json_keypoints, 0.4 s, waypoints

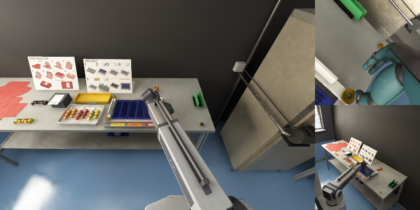R 648 133 110, 0 0 -100, 18 -98 0, 42, tips 15 19 122, 24 76 123, 6 76 123, -8 31 78, -19 32 72. Base. Head 1 46. Camera 34 174 832, 70 2 -72, 3 -100 0
{"arm": {"points": [648.2, 132.0, 229.8, 642.4, 163.0, 109.9, 653.7, 102.2, 109.6], "thumb": [14.7, 19.0, 121.8], "index": [24.1, 75.9, 122.8], "middle": [6.2, 75.7, 122.5], "ring": [-8.4, 31.2, 77.8], "little": [-19.0, 31.9, 72.4]}, "base": [0.0, 0.0, 0.000], "head": [0.025, 0.800]}

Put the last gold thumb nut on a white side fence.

{"arm": {"points": [664.6, 42.5, 231.5, 645.4, 67.2, 111.6, 684.2, 18.8, 111.5], "thumb": [14.4, 19.0, 121.5], "middle": [6.2, 75.8, 122.5], "ring": [-8.4, 31.4, 77.8], "little": [-18.0, 32.8, 71.2]}, "base": [-0.1, -0.1, 0.000], "head": [0.027, 0.800]}
